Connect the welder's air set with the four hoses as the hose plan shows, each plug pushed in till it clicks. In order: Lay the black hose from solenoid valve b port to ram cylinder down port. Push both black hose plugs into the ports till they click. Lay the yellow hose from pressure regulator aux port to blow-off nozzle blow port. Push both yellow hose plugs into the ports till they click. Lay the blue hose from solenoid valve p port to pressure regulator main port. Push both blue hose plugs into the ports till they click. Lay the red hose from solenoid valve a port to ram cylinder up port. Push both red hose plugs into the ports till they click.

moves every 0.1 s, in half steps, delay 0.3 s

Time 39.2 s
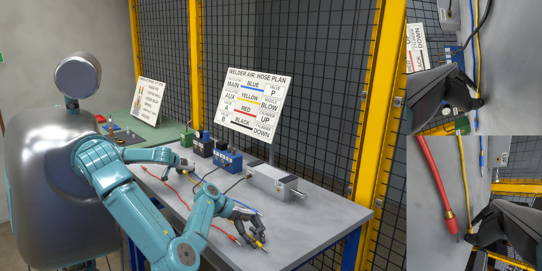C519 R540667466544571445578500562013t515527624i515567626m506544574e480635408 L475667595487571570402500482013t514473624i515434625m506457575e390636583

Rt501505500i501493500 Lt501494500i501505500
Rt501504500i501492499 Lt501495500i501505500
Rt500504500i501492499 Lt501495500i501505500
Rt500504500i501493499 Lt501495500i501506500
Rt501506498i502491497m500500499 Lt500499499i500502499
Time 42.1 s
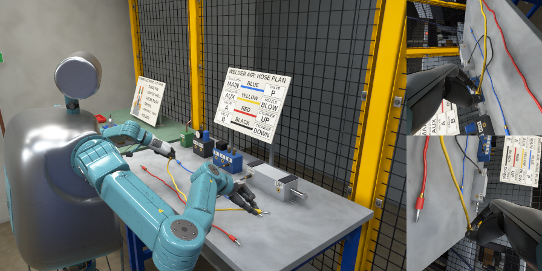C519 R538640471568571480529500596002t516534624i516558626m506545563e485606387 L461639578529571565409500541001t515464624i515440626m507455562e371623600

L500502502
hold
hold
hold
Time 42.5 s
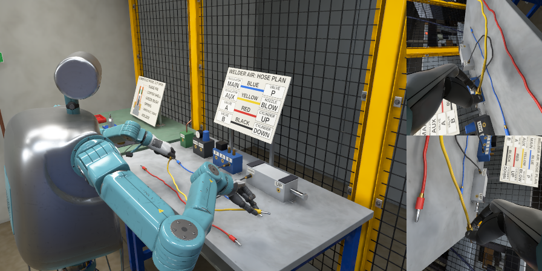C519 R538640471568571480529500596002t516534624i516558626m506545563e485606387 L461639579529571565409500541001t515464624i515440626m507455562e371623600

B501503500
B502510500
L500500502 B504520500
B507531500
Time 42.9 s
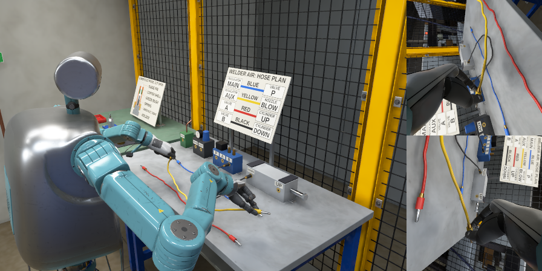C519 R538640471568571480529500596002t516534624i516558626m506545563e485606387 L461640579529571565409500541001t515464624i515440626m507455562e370623601

B509540500
B510548500
B512554501
B513559501
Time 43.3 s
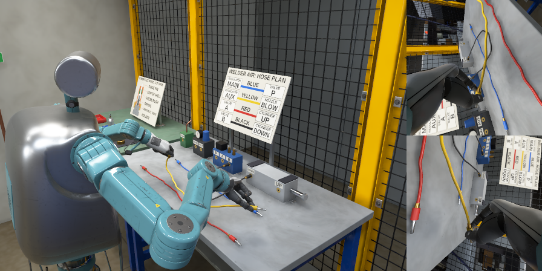C519 R534640481568571480529500596002t516534624i516558626m506545563e480606399 L457639588529571565409499541001t515464624i515440626m507455562e366623613

B513562500
B513563500
B514562500
B513559500
